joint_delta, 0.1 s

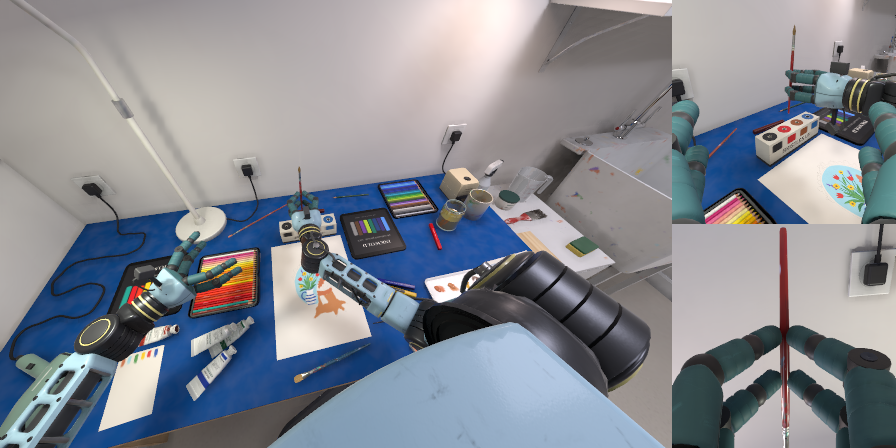R joints 4 11 -21 96 -70 -42 -5, 610 -250 188, 94 -34 -2, 34 94 7, 1, tips 19 -9 131, 19 9 131, -19 10 130, -19 -9 131. L joints 26 40 -46 94 142 -31 -7, 521 25 225, 38 -93 0, -93 -38 0, 112, tips 19 66 131, 19 -66 131, -19 -66 131, -19 66 131. Torso joints 712. Base. Head -34 49. Camera 118 -44 670, 54 -37 -75, -56 -83 0

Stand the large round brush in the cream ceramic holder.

R521490483446462502526499t500505498i500492497m500494497r500506497 L500500500500500500500500 B500500500
